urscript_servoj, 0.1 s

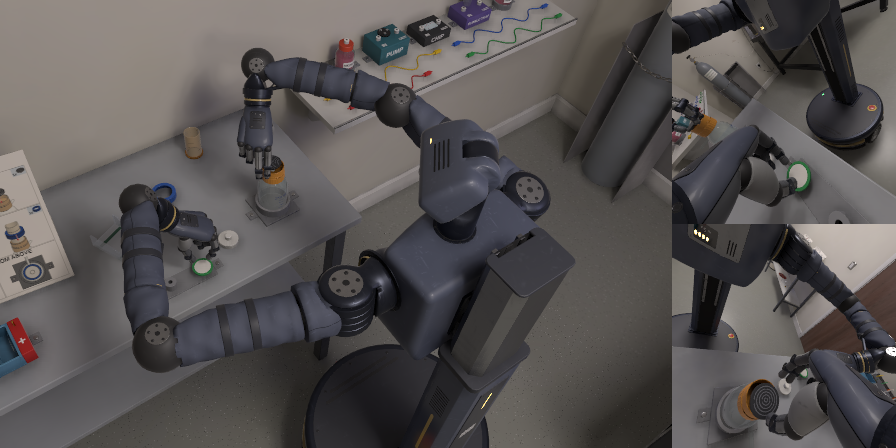R joints 104 -14 -98 33 -35 100 86, 506 133 965, 0 0 -100, -83 56 0, 51, tips 16 14 125, 23 80 126, 7 80 125, -10 40 66, -22 39 60. L joints 84 75 -81 98 126 -91 -86, 418 350 862, 0 0 -100, 34 94 0, 9, tips 15 -29 125, 15 -64 125, 7 -43 74, -10 -40 66, -21 -39 60. Torso joints 548. Base. Camera -382 665 2063, 47 -41 -78, -58 -81 8
servoj([1.8232, -0.2500, -1.7154, 0.5674, -0.6157, 1.7474, 1.4939]) # right
rq_move(118) # right
set_thumb([0.016, 0.014, 0.125]) # right
set_index([0.023, 0.080, 0.126]) # right
set_middle([0.007, 0.080, 0.125]) # right
set_ring([-0.010, 0.040, 0.066]) # right
set_little([-0.022, 0.039, 0.060]) # right
servoj([1.4665, 1.3154, -1.4166, 1.7024, 2.1923, -1.5916, -1.5045]) # left
rq_move(230) # left
set_thumb([0.015, -0.029, 0.125]) # left
set_index([0.015, -0.064, 0.125]) # left
set_middle([0.007, -0.043, 0.074]) # left
set_ring([-0.010, -0.040, 0.066]) # left
set_little([-0.021, -0.039, 0.060]) # left
set_torso([0.548])
set_base([0.000, 0.000, 0.0000])

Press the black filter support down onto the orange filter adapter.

servoj([1.8152, -0.2674, -1.7189, 0.5307, -0.6205, 1.7605, 1.4783]) # right
rq_move(119) # right
set_thumb([0.015, 0.013, 0.125]) # right
set_middle([0.007, 0.081, 0.125]) # right
set_little([-0.021, 0.039, 0.059]) # right
rq_move(229) # left
set_base([0.000, 0.000, -0.0001])
